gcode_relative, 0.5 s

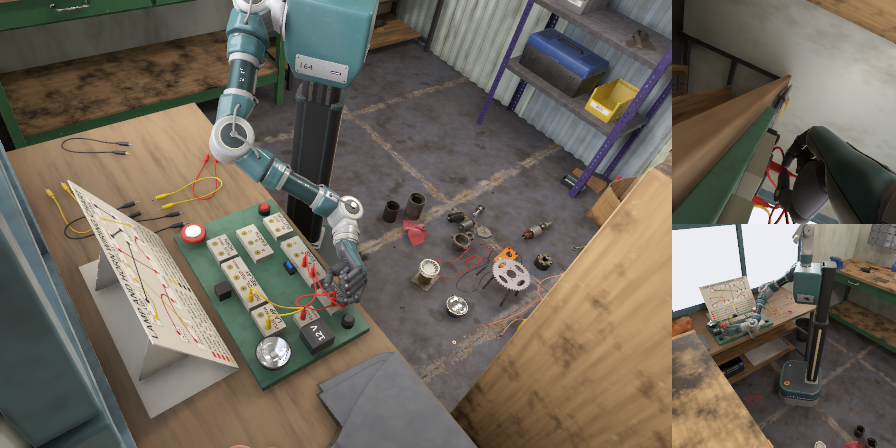R 582 183 850, 88 -39 -26, 42 91 6, 0, tips 16 36 106, 19 56 108, 7 45 62, -10 43 55, -22 42 50. Base. Camera 1211 182 1791, -67 -3 -74, -19 97 14

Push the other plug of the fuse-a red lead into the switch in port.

G91 G1 X-0.9 Y0.0 Z-3.2
